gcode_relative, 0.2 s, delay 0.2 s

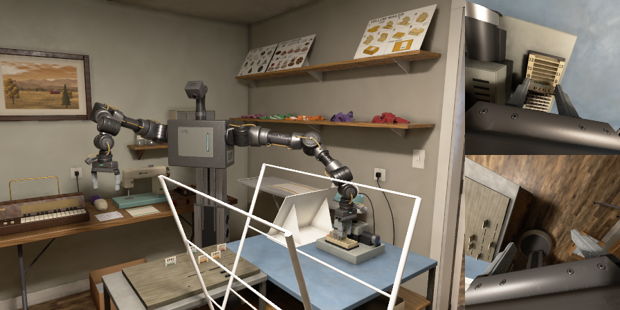R 580 -255 1146, 0 0 -100, 0 -100 0, 110. L 212 814 912, 2 -2 -100, 79 -62 2, 49. Base. Camera 1836 760 1502, -94 -30 -14, -30 95 0

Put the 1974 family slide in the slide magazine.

T2 G91 G1 X0.1 Y0.3 Z-4.3 A0.3 B0.1 C0.0 S45.3
